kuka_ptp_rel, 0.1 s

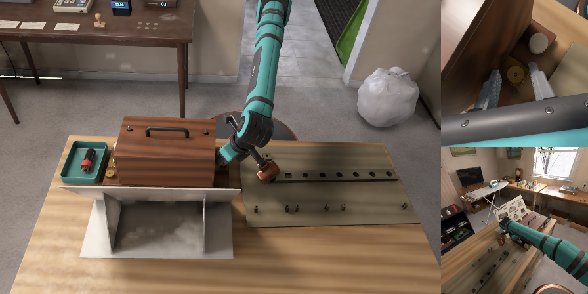R joints 16 -2 106 -22 92 -54, 536 -221 64, -35 -29 -89, -65 76 1, 42. Camera 1329 -368 954, -68 11 -72, 11 99 5

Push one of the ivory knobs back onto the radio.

PTP_REL {A1 -0.17, A2 -1.93, A3 1.81, A4 -0.82, A5 -2.56, A6 -5.72}
